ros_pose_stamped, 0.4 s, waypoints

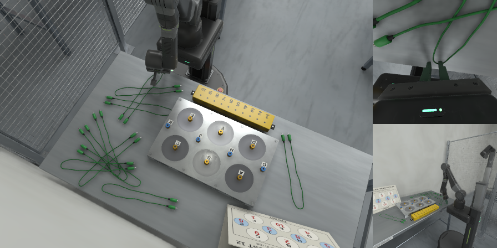R 276 -38 17, -33 -11 -94, 33 -94 0, 18. Base. Camera 909 418 1195, -34 -17 -93, -44 90 0
pose: {position: {x: 0.2764, y: -0.0384, z: 0.0173}, orientation: {x: 0.970, y: 0.168, z: -0.173, w: 0.028}}
gripper: {position: 0.0176}
base: {forward: 0.0000, left: 0.0000, turn_left: 0.000}

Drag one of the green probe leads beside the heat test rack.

pose: {position: {x: 0.2765, y: -0.0382, z: 0.0153}, orientation: {x: 0.970, y: 0.168, z: -0.173, w: 0.028}}
gripper: {position: 0.0000}
base: {forward: -0.0001, left: 0.0000, turn_left: 0.000}
